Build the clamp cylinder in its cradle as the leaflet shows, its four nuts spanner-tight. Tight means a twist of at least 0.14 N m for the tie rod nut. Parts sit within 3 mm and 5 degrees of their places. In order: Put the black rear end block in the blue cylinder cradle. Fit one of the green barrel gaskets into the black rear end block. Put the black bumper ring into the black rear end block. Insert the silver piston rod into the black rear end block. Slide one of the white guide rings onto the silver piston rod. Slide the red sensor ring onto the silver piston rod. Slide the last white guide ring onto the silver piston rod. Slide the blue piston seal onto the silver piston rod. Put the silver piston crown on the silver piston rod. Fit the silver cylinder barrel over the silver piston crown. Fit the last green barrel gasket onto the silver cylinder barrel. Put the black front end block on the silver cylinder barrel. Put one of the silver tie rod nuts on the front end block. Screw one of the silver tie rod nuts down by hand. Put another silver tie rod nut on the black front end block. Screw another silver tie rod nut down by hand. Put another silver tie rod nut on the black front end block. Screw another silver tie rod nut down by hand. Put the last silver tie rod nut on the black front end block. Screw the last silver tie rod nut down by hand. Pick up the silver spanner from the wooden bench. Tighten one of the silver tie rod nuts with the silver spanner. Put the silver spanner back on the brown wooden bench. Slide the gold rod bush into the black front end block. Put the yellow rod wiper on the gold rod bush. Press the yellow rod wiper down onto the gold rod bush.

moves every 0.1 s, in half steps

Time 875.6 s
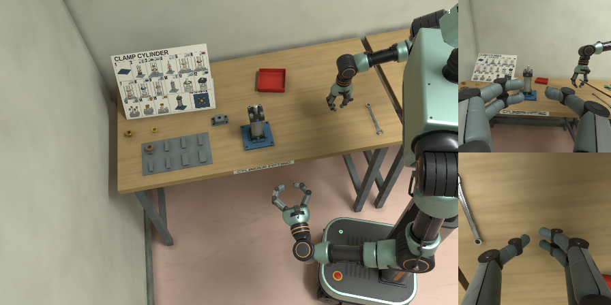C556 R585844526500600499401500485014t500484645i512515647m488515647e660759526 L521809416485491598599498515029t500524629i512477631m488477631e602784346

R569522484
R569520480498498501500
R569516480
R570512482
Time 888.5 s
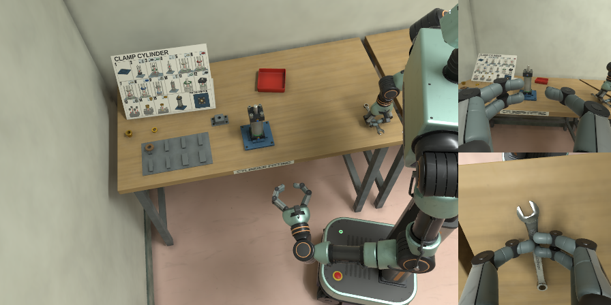C556 R625864515500600499401500483000t500492627i512506629m488506629e681750512 L521809415485491598599498515029t500524629i512477631m488477631e602784346

Rt500503502i500498502
Rt500500501i500500501m500501500
Rt500502499i500498499m500498499
Rt500503498i500496498m500497498
Rt500501498i500499498m500499499
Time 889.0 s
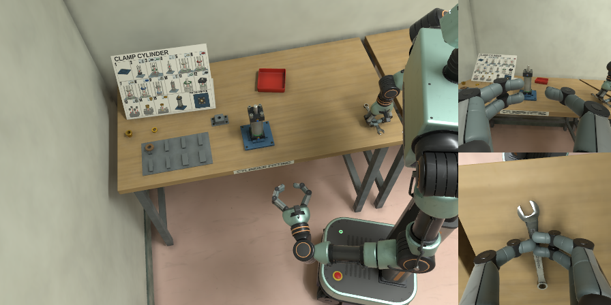C556 R625864515500600499401500483000t500494629i512504630m488504630e681750513 L521809416485491598599498515029t500524629i512477631m488477631e602784346

R502496499t500493500i500507500m500507500
R501494502500498500500t500486502i500515501m500514501
R498496507500496500500t500486502i500515501m500515501
R497498510500496500500t500491501
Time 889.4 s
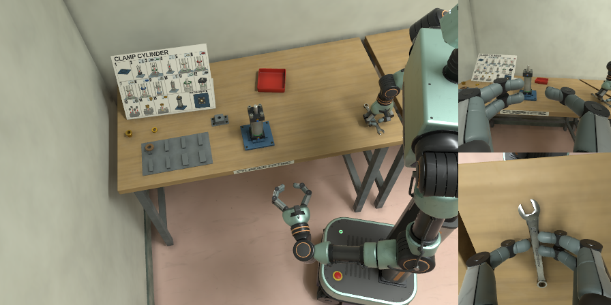C556 R625863516500600499402500482015t500483630i512515630m488515630e681749514 L521809415485491598599498515029t500524629i512477631m488477631e602784346

R497498510500496500500
R497496510500494500500
R497496510500494500500
R498498511500496500500
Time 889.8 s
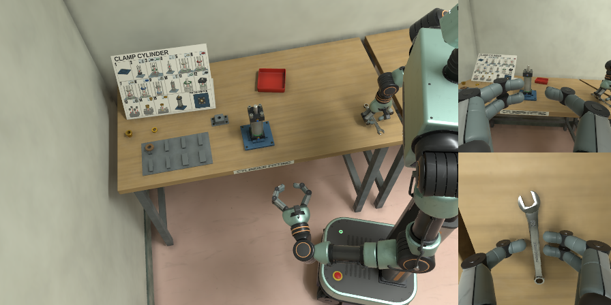C556 R625863518500600499402500479024t500479630i512520630m488520631e680748516 L521809416485491598599498515029t500524629i512477631m488477631e602784346

R497500510500496500500
R497502510500496500500
R500504511500496500500
R501504508500496500500
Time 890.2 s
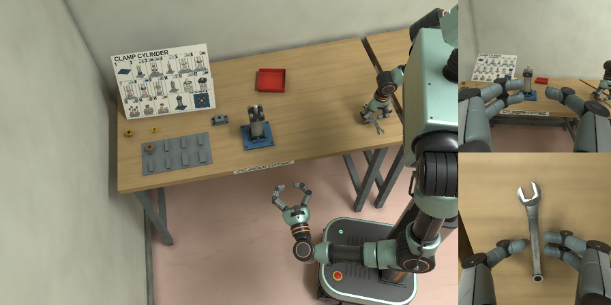C556 R624863521500600499403500476024t500479630i512520630m488520631e679749518 L521809416485491598599498515029t500524629i512477631m488477631e602784346

R499504503
hold
R500502500
hold
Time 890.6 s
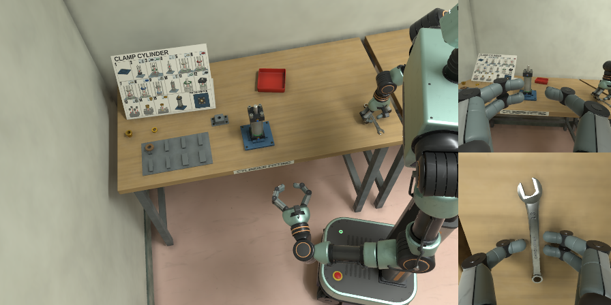C556 R624864521500600499403500475024t500479630i512520630m488520631e678749517 L521809416485491598599498515029t500524629i512477631m488477631e602784346

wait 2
Rt500501500i500499500m500499500
hold
R501500497
hold
R501502497
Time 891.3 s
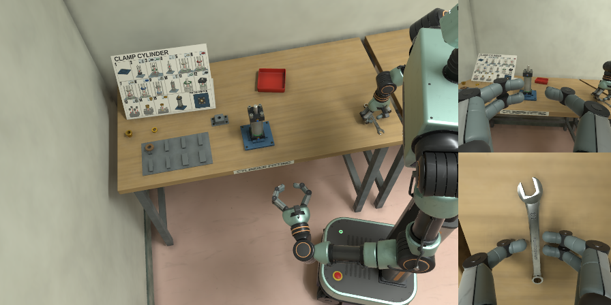C556 R624864521500600499403500475022t500480630i512519630m488519631e678750517 L521809416485491598599498515029t500524629i512477631m488477631e602784346

hold
R499500498
R499500498
R499502498
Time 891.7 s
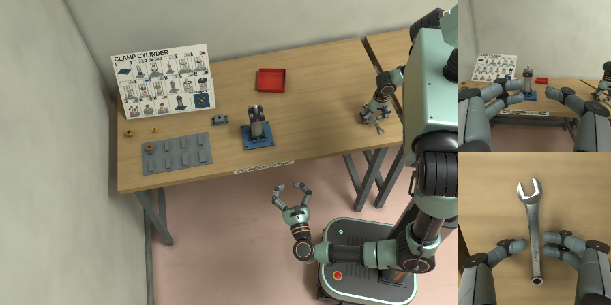C556 R624865521500600499403500475022t500480630i512519630m488519630e678750516 L521809416485491598599498515029t500524629i512477631m488477631e602784346

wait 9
Rt500500499
hold
hold
R499502498
Rt500500501
Rt500504501i500496501m500496501
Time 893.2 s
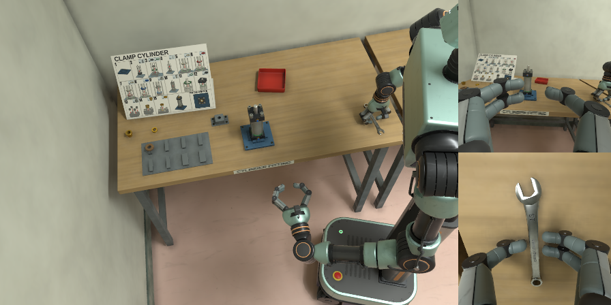C556 R624865521500600499403500475021t500480629i512518630m488518630e678751516 L521809416485491598599498515029t500524629i512477631m488477631e602784346

R502500499
Rt500504500i500495500m500496500
Rt500504500i500495500m500495500
Ri500495500m500495500
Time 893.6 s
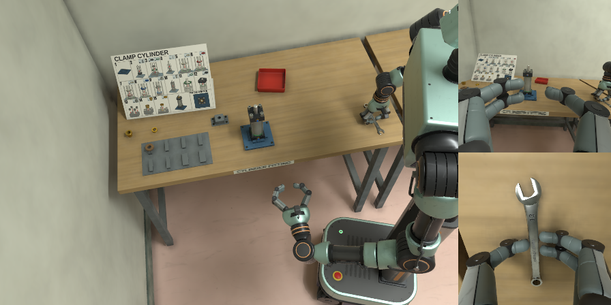C556 R624865521500600499403500475014t500484629i512515631m488515630e678751516 L521809415485491598599498515029t500524629i512477631m488477631e602784346

Rt500503500i500495500m500495500
Rt500499500i500499500m500501500
Rt500501499i500499499m500499499
Rt500502498
Rm500498499
Rt500503499i500497499m500497499
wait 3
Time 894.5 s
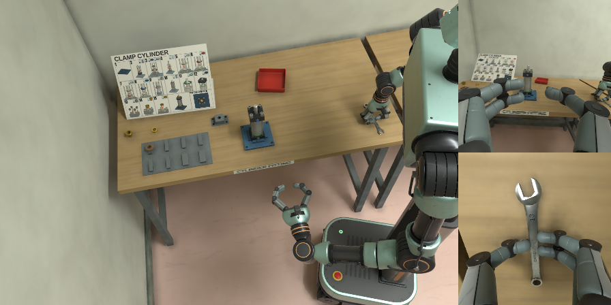C556 R624865521500600499403500475009t500486629i512512630m488512630e678751516 L521809415485491598599498515029t500524629i512477631m488477631e602784346

R502494499
R502488499
R502482499
R500480500
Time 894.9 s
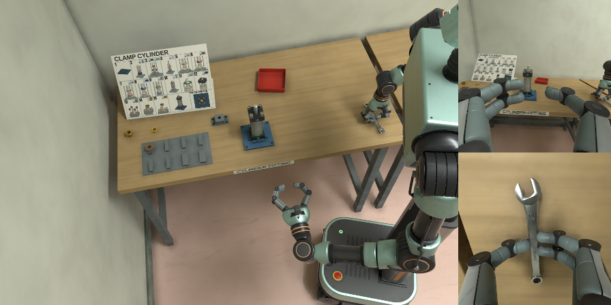C556 R624863521500600499403500475008t500486629i512511630m488511630e678749518 L521809416485491598599498515029t500524629i512477631m488477631e602784346

R500484500
R501488497
hold
hold
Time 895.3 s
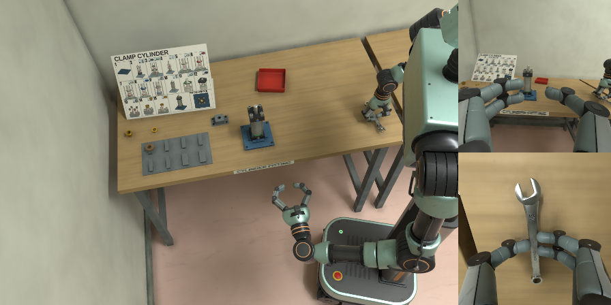C556 R624861521500600499403500475008t500486629i512511630m488511630e679746520 L521809416485491598599498515029t500524629i512477631m488477631e602784346

hold
R495498498
R490498495500498500500
R485498495500494500500
R483498493500494500500
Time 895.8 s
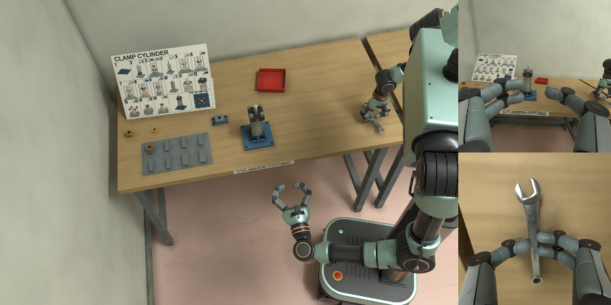C556 R622861520500600499404500473008t500486629i512511630m488511630e678748519 L521809416485491598599498515029t500524629i512477631m488477631e602784346

R480496492500494500500
R476496491501492502500
R471498491500490500500
R466498488500490500500
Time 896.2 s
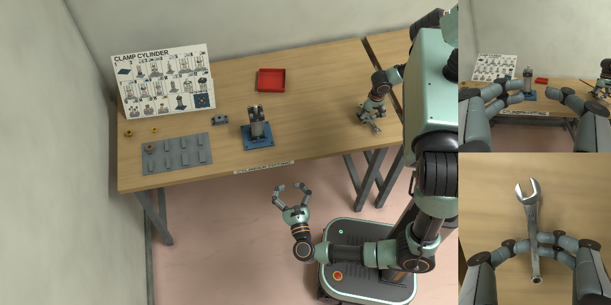C556 R617861519500600499405500467008t500486629i512511630m488511630e677751517 L521809416485491598599498515029t500524629i512477631m488477631e602784346

R462498488500488500500
R459498487500486500500
R455498486502486499500
R452496485502486499500
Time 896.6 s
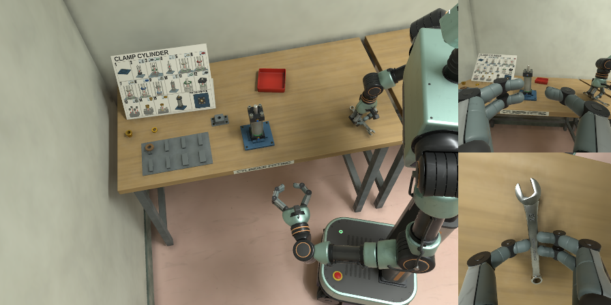C556 R609861517500600499409500459008t500486629i512511630m488511630e673758512 L521809416485491598599498515029t500524629i512477631m488477631e602784346

R451496481500484500500
R451496481500484500500
R449498482500484500500
R445498481501482502500
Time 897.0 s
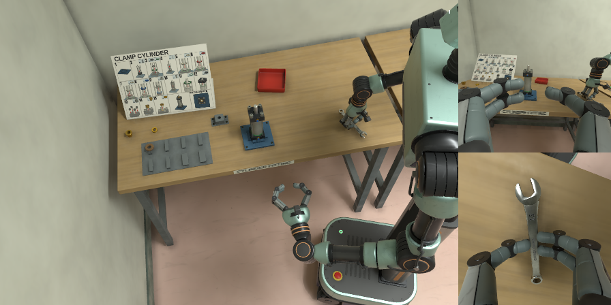C556 R598860513500600499414500448008t500486629i512511630m488511630e667767506 L521809416485491598599498515029t500524629i512477631m488477631e602784346

R445496481501482502500
R447496482500484500500
R446496485500484500500
R447496487500482500500
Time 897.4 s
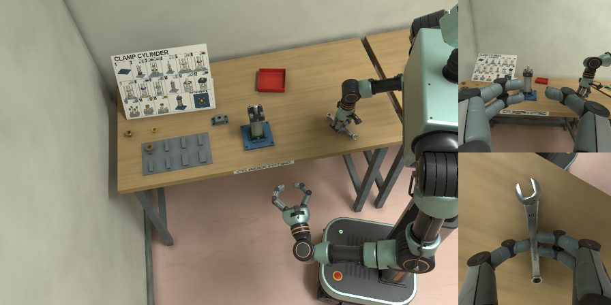C556 R587860510500600499421500438008t500486629i512511630m488511630e659774499 L521809415485491598599498515029t500524629i512477631m488477631e602784346

R449496486500482500500
R451496487500482500500
R451496487500482500500
R449496486501482502500
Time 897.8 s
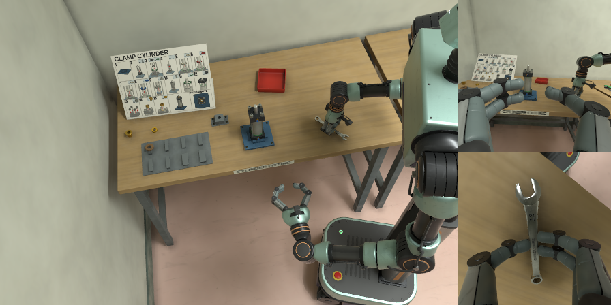C556 R575859508500600499430500428008t500486629i512511630m488511630e649780494 L521809415485491598599498515029t500524629i512477631m488477631e602784346

R450498486500482500500
R449498488500482500500
R449498488500482500500
R447496489501482502500
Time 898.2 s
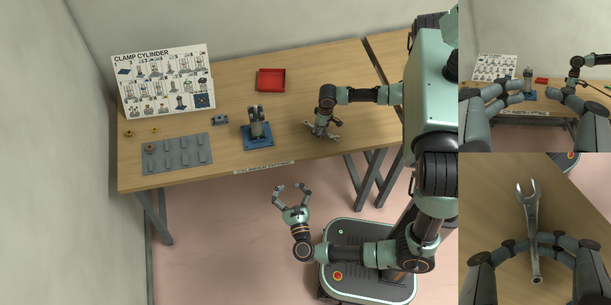C556 R565860505500600499441500420008t500486629i512511630m488511630e639783490 L521809415485491598599498515029t500524629i512477631m488477631e602784346

R449494486501482502500
R451494487500480500500
R453494487500480500500
R454494489500482500500
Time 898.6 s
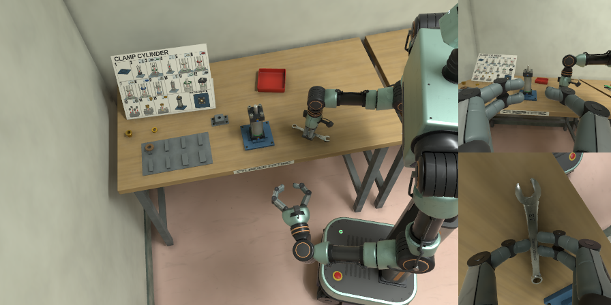C556 R554859503500600499453499412008t500486629i512511630m488511630e629785486 L521809415485491598599498515029t500524629i512477631m488477631e602784346

R454494489500484500500
R454494491500484500500
R456494490501486502500
R459496491501488502500
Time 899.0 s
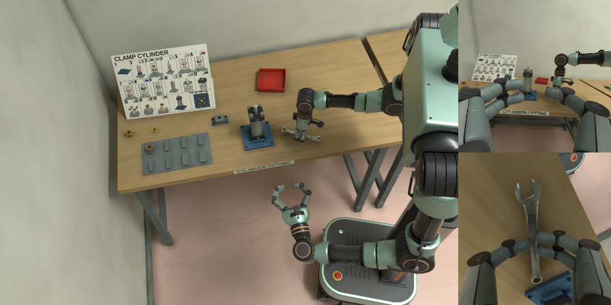C556 R543858501500600499463499407008t500486629i512511630m488511630e619785484 L521809415485491598599498515029t500524629i512477631m488477631e602784346

R463496492
R465494495500496500500
R469494496
R473496495
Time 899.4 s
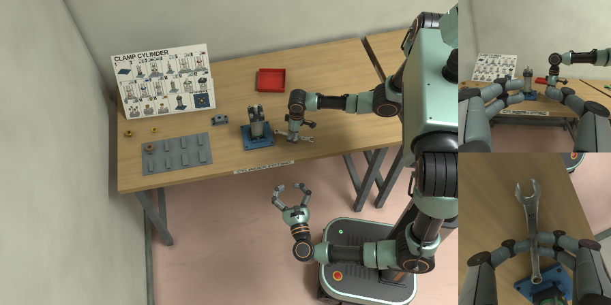C556 R536858500500600499467499406008t500486629i512511630m488511630e611785483 L521809415485491598599498515029t500524629i512477631m488477631e602784346

R479498495
R482498496
R486498496
R489498498
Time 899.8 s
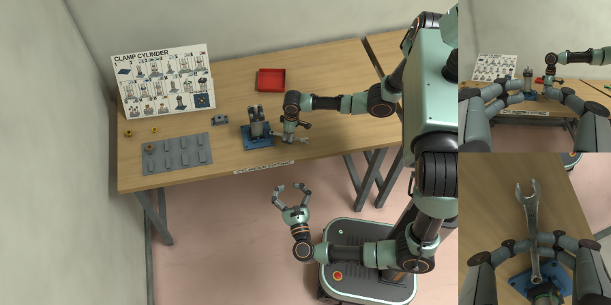C556 R531858499500600499467499406008t500486629i512511630m488511630e606784482 L521809415485491598599498515029t500524629i512477631m488477631e602784346

hold
hold
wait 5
R503498501
hold
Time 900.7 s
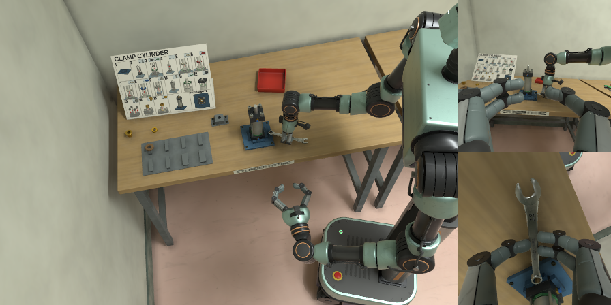C556 R530858499500600499467499406008t500486629i512511630m488511630e606784482 L521809415485491598599498515029t500524629i512477631m488477631e602784346

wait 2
R503498501
R503500501
R503502501501500502500
R503504501503500503500
R503508501503500503500
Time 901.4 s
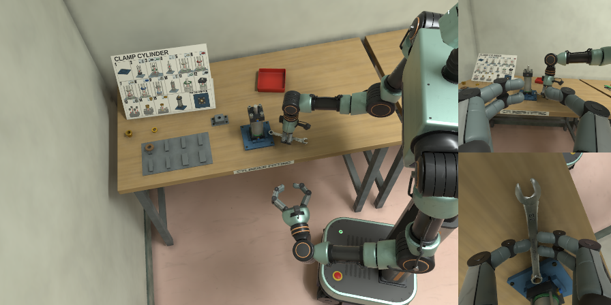C556 R530859500499600500467500406008t500486629i512511630m488511630e606784482 L521809415485491598599498515029t500524629i512477631m488477631e602784346

R502510499501500504500
R502510499501500504500
R502510499501500504500
R500508500
